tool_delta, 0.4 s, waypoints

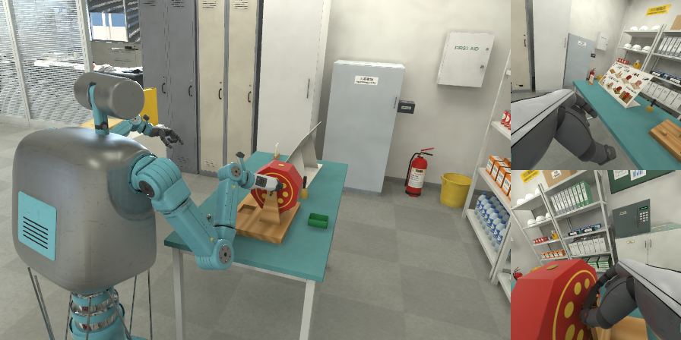R 90 567 1252, 28 57 78, 94 1 -34, 27, tips 16 19 124, 16 77 126, 6 45 62. L -367 547 1667, 70 57 -43, -52 -1 -86, 41, tips 15 -8 125, 15 -85 126, 6 -44 74. Base. Camera 756, 2 37 93, 100 -4 0

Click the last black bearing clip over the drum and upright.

R491500506500500500485t502522495i502478495m500500500 L500500500t500500500i500499500m500500499
